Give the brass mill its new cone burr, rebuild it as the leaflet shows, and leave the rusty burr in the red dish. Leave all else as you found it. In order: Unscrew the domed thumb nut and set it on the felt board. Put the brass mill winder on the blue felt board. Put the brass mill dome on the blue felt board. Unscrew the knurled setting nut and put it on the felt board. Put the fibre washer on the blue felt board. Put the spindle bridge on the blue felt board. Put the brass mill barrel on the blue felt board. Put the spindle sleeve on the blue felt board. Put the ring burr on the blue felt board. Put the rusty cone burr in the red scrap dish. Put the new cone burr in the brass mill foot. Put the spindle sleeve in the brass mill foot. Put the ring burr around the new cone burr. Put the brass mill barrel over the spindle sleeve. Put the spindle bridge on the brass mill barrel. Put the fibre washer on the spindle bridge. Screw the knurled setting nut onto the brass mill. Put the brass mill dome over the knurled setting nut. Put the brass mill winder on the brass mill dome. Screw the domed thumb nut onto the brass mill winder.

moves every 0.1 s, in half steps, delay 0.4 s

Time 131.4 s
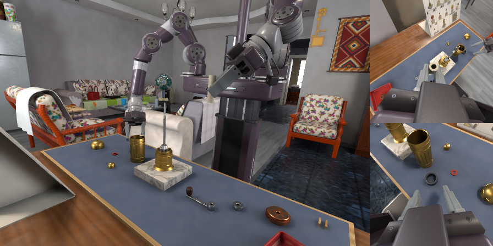C514 R446574451517571431403500476058e454469497 L515512371429571498497500600017e570421419

R507524445
R509530437
R511524449
R508516468
hold
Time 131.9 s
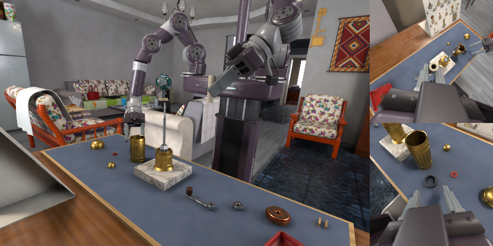C514 R446575448517571431403500476058e454470495 L515512371429571498497500600017e570421419

R499504497
hold
R499502502500500500479
hold
hold
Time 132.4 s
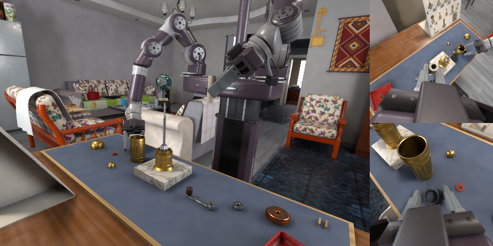C514 R448580437517571431403500476058e456475487 L515512371429571498497500600017e570421419

hold
R497500501
R496484503500500500494
R496460503
R499428502
R504404497
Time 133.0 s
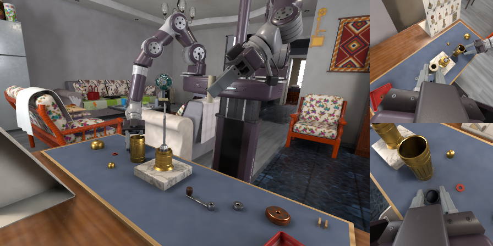C514 R449580437517571431403500476041e456475487 L515512371429571498497500600017e570421419

R510392489498496499500
R515392481
R517392473499494497500
R520394470499494497500
R527392467499494497500
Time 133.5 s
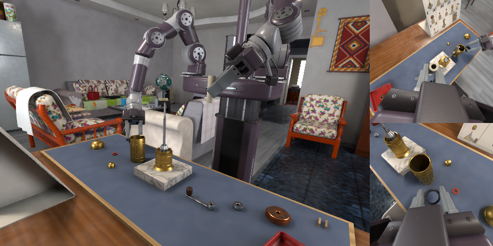C514 R449566436516571432403499477041e460461488 L514512371429571498497500600017e570421419

R534394461498494499500
R541404452498494499500
R548416444498494499500
R554428436499494497500
R561438428499494497500
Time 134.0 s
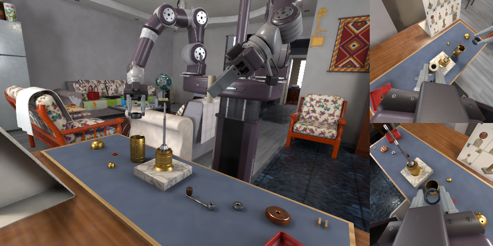C514 R455535429518571432404500473041e474434488 L515512371429571498497500600017e570421419

R564452421498494499500
R567464416498494499500
R569478416
R565494424498496499500
R545520449
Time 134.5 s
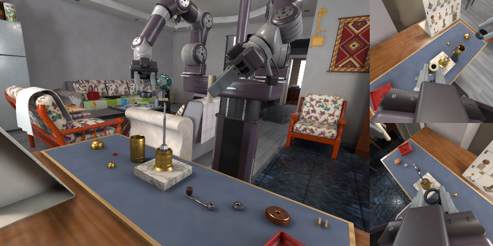C514 R467516414521572433405500469041e485424487 L515512371429571498497500600017e570421420

R525544475
R508564493
R500578500498500499500
R498592504
R498600504
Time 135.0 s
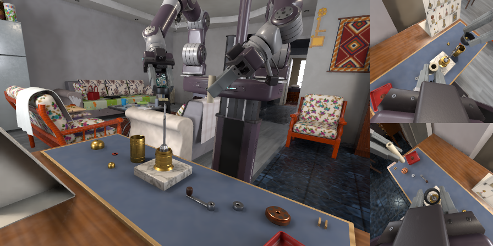C514 R483513394524572434406500466041e490424479 L515512371429571498497500600017e570421420

R498604504
R500600504
R500582504
R498556504
R496530503
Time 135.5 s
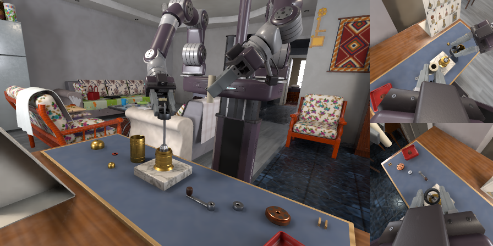C514 R485536393525571434406500465041e487443471 L515512371429571498497500600017e570421420

hold
hold
hold
hold
hold
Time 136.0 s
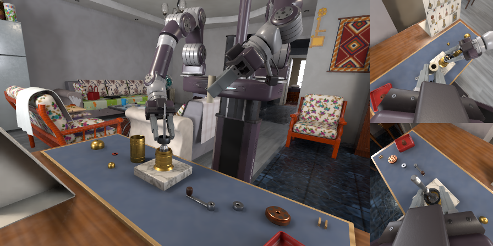C514 R485551393524571434406500466041e486453468 L515512371429571498497500600017e570421420

hold
hold
R501500503
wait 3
R498504504
R498506504
R498508504e507500486
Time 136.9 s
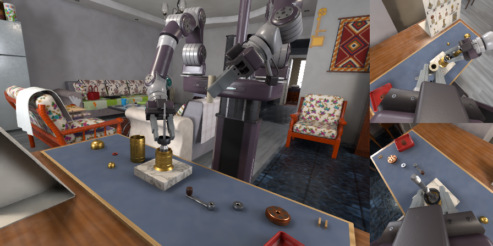C514 R485551393524571434406500466041e486454468 L515512371429571498497500600017e570421420

R498508504e505498482 Le506504485
R499516502e506506480
R498526504e505516478
R499528502e506518480
R498524504e506516485
R499518502
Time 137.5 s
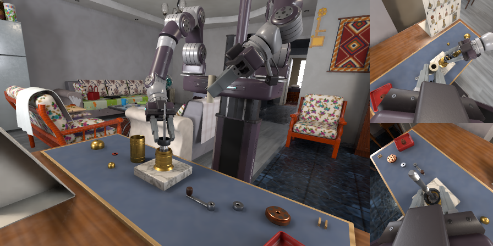C514 R485553393524571434406500466041e485454466 L515512371429571498497500600017e570421419

R496512503500500500517
R497508501
hold
hold
R497498505 L495500504
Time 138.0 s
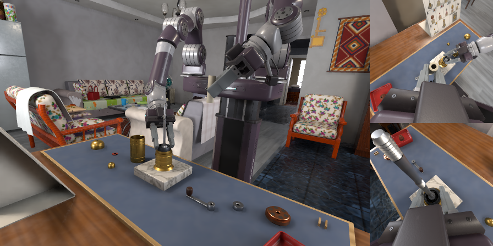C514 R485558393524571434406500466042e484458464 L515512371429571498497500600017e570421420

R493492521 L484500514
R486482540500500500516 L468500526500504500500
R472472566 L444500547500508500500
R457464586 L423500564500510500500
R442474589 L413502574500510500500
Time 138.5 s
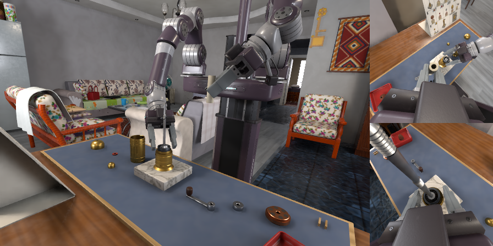C514 R485559393524571434406500466058e483458464 L514512371429571498497500600017e570421420

R428490584500498500500 L412502573500510500500
R420500578 L414500568499512502500
R417504576 L423500561501512503500
R415514575500498500500e482496518 L445510544e473500490
R420530571 L469518524
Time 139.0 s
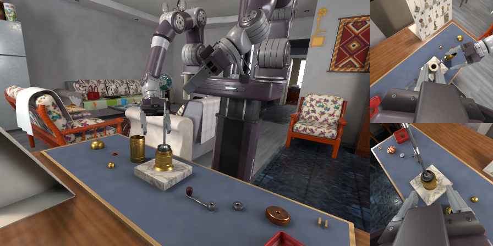C514 R475551412524571433406500466074e479450475 L497512385430571503504500600017e564421424

R438564558500498500500 L486516509500502500500
R459592539502498501500
R477588522
R490564511502500501500 L499500502
R495536504
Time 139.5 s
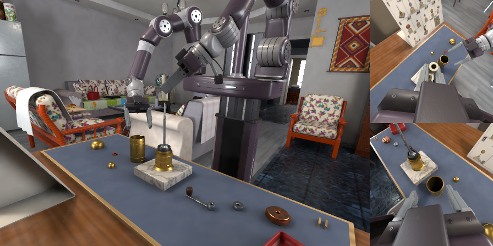C514 R455555431525570433407500464074e466452485 L483514396429570507510500599017e556422426

hold
hold
hold
hold
R500504496 L498504504
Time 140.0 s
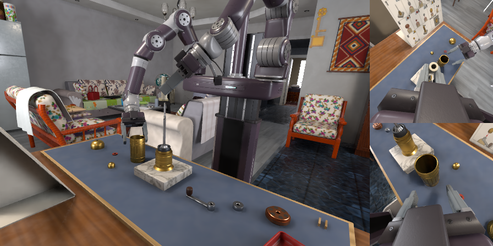C514 R451570434526571434407500463074e459468486 L483514396430571508511500599017e555422425

R503506490 L500506504
R504506488 L500508504
R505506487 L499510502
R507508479 L499520502
R507512470 L499534502
R510514464 L501554503
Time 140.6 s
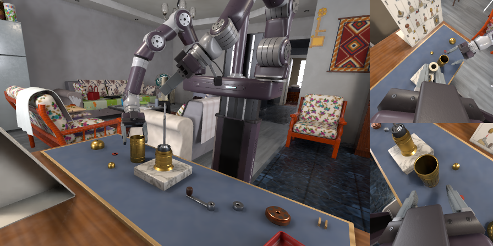C514 R451571433526571434407500463074e459468485 L483514396430571508511500599017e555423425

R511514465 L499568502
R509512471e513502471 L501576503e496530482
R508512477 L502582505
R508512481 L500590504
R507512483 L499590502
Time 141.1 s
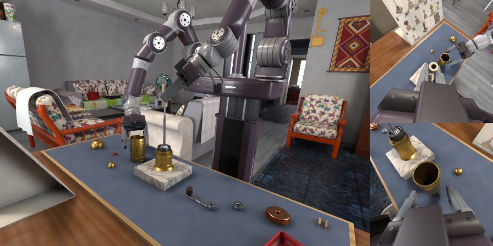C514 R454573426526571434407500463074e461471480 L483523396430571508511500599017e552430422

R505508487 L499576502
R502506492 L498560504
R501504494 L498538504
R501504494 L499520502
R500502496 L501510503
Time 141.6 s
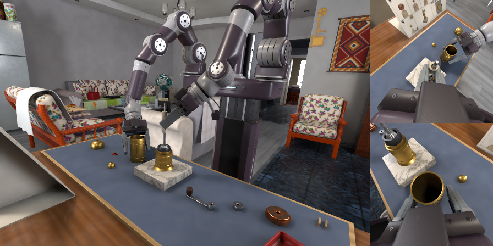C514 R457576419526571434407500463074e462473476 L483545396430571508511499599017e547446417

R498502499
hold
R497502501500500500476 L498504504498500499520
hold
L499502502500500500500
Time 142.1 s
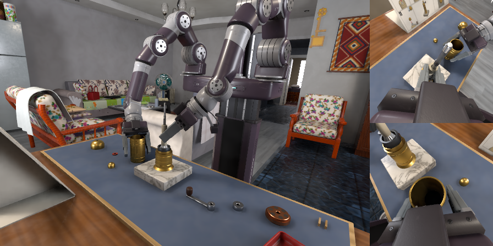C514 R457576417526571434407500463074e463474475 L483551396429570508511500599016e546450416

hold
R498498504 L503498504
R499484502 L514488503
R497462501 L531478501
R503432499 L553470494
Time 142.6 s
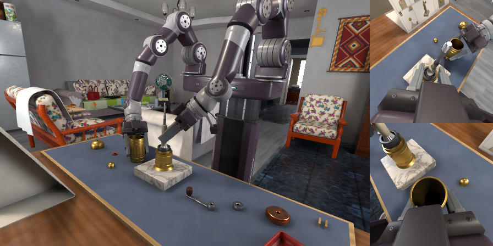C514 R457576417526571434407500463059e463474475 L483552396429570508511500599036e546450416

R505406498 L565468489499498497536
R514392494 L559478482498496490500
R520392488 L549496476498492483500
R520394483 L556510462500488475500
R516392482 L573514448499484468500
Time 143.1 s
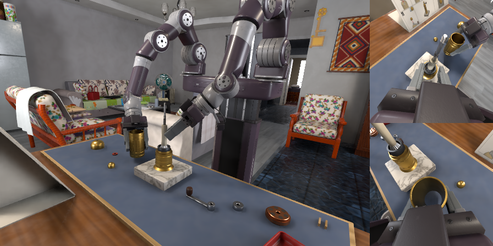C514 R457566417525571434407500464059e466462476 L491547394430571507510500599036e553444417

R520392479499500497500 L585516438500482466500
R527394478e550418508 L590516437501482464500e518488471
R534398475498500499500 L591516439502482462500
R536402471 L590512441501482464500
R546410463 L591514444502482462500
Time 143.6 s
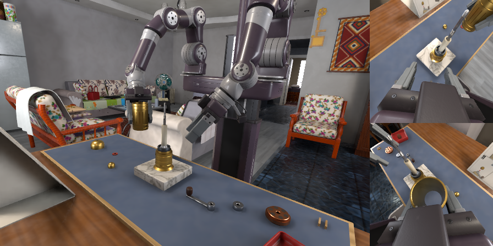C514 R462541414525571434407499464059e474443479 L506546386441581502502500600072e556438414

R556422455501500498500 L590512441503482463500
R565454450 L587512442505482464500
R566486449498500499500 L583512445505482464500
R548522464 L568512457506484467500
R524546485 L553514467504486471500
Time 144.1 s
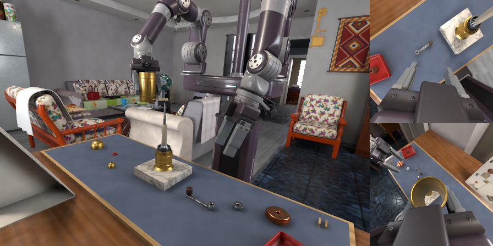C514 R471515406524571434406499465059e485425483 L529549370468595497487499599072e559433404

R506564501 L546524468501488480500
R500578504 L548540464498488490500
R499592502 L547564466500486496500
R500602500 L542582472499486497500
R499606502 L525576484498490499500
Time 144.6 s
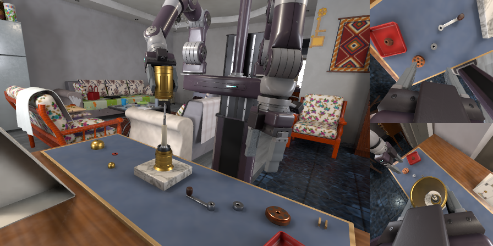C514 R484513395524571434406500465059e491425480 L549552358495600500473499596072e560433391

R497598505 L509556496
R495576509 L501530503
R496550507 L500510504
R499526506
R500510504
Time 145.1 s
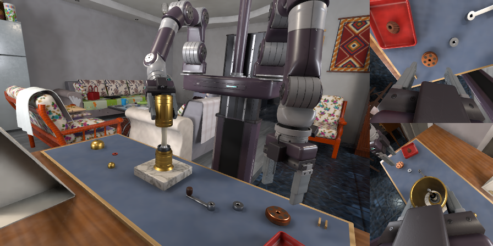C514 R485536394525571434406500465059e487442473 L559568350500600501463499593072e564447382

hold
hold
R498502504
hold
hold
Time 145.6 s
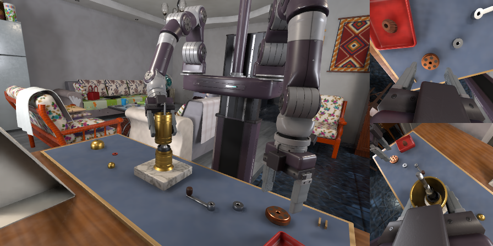C514 R484548395524571434406500466059e486451471 L559571350500600500463500593072e564450381

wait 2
R500502500 L501508503
R499502497 L502514501
R500502496e509498482 L502518501
R501500494e508496480 L500518500
R503502495e508496480 L498522499
R501504498e509498482 L499526502
R502510501e509504482 L498526504
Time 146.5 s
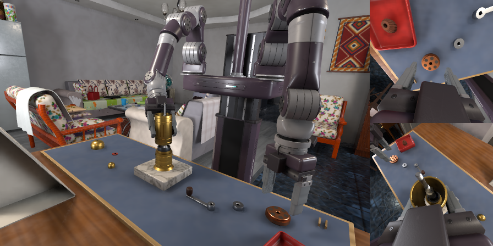C514 R484549394524571434406500466059e486452470 L559573349500600500463500593072e564452380

R499516502e506508480 L498526504
R500520504e506510480 L499520502
R498520504e505510482 L501512503
R498518504e506510480 L499506502
R496514503 L500506504
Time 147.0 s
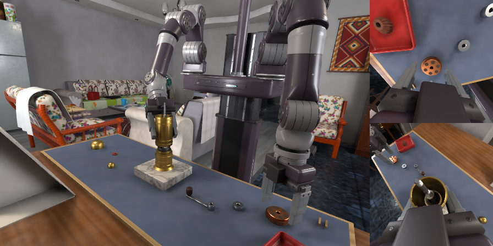C514 R485550393524571434406500466059e485452467 L559579349500600500463500593072e564457379

L498504504
R498510504
hold
hold
R499510502503500499515 L499502502500500500479
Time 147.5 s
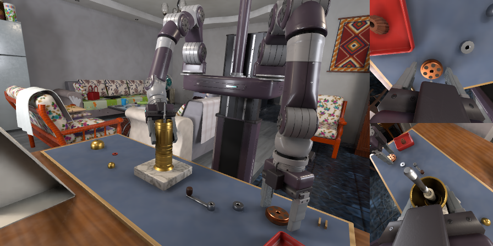C514 R485554393524570433406500465059e484454465 L560582349500600500463500593072e564460378

hold
hold
L499500502
R495494513 L499490502
R490484531 L498474504500500500494
R479474552 L495446506
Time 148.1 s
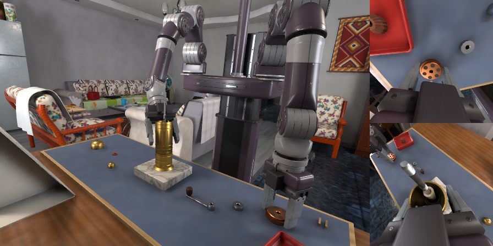C514 R485555393525571434406500465074e484455464 L559582349500600500462500593056e564461378

R466464573 L491414509
R454464575504504502462 L474404520
R442474562513508505500 L450412535501500498500
R426484554521512507500 L429426544
R408488555528514508500 L421434547
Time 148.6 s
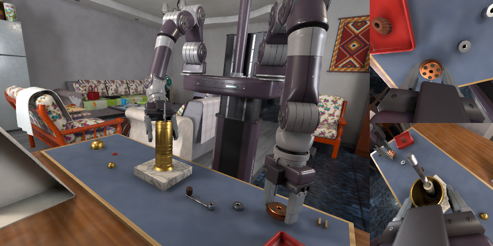C514 R482551400524571434406500466074e482449471 L559575349499600500462500593055e564451381

R396486560530516507500 L419438550
R391484565532516508500 L418440552
R394484564535518507500 L420440553
R399488560535518507500 L423440552
R409494552536518505500 L423440552
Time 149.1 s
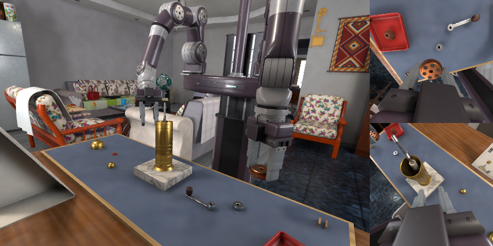C514 R467545414516579441404500473036e477440476 L546556357500600499462501593055e556436390

R425498544536518505500 L423440552
R438504535534518504500 L426440551
R451510528525514504500 L425438548
R468520517523512503500 L421438547
R487536502524512501500e492516446 L418440549e497490514
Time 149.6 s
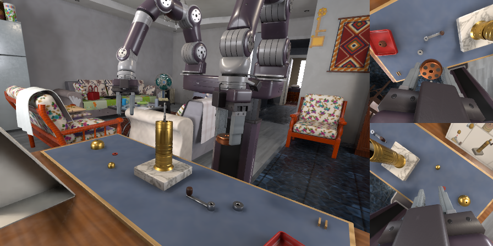C514 R441540429505594465401501488036e465429475 L526540370500600499462501593055e547425404

R502554488525514500500 L415442550
R512568481522516500500 L412446551
R507584486515516501500 L413458554
R496598495508514502500 L415472555
R487598502502512501500 L428494546
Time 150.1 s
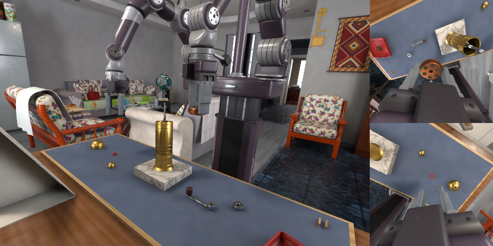C514 R431545434501600490400501501036e457432464 L505522383500600500463500593055e540417419

R486578504 L456516529
R493550505 L479524514
R498522504
L498504504
hold
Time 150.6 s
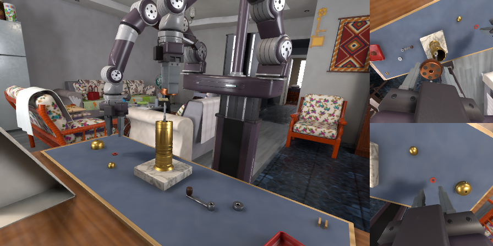C514 R431565431500600501401500513036e454448456 L486515394501600500463501593055e533419424

hold
hold
hold
hold
hold
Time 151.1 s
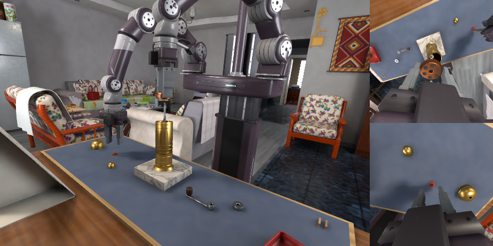C514 R430571431500600500401500514036e452454456 L484518395500600500462500593055e531421424

R506486501500496500540
R512466499500490500500
R523440494500484500500
R536426492500480500500
R541434490498482499500
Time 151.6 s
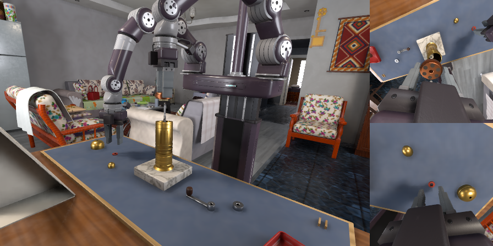C514 R431570431500600500401500513045e452453456 L484518395500600500463500593055e531421424

R541452487496484498500
R534474486488488496500
R530486486477490497500
R533492485471488496500
R535494485466488496500
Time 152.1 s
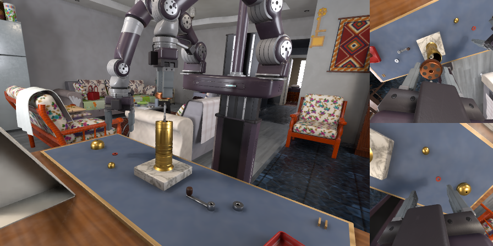C514 R440555428499600499400499498076e461438457 L484518395500600500463500593055e531421424

R543496482464488495500
R548500482464488495500
R552500478464488495500
R552500475464488495500e549526535
R553500476465488493500 Le511494492
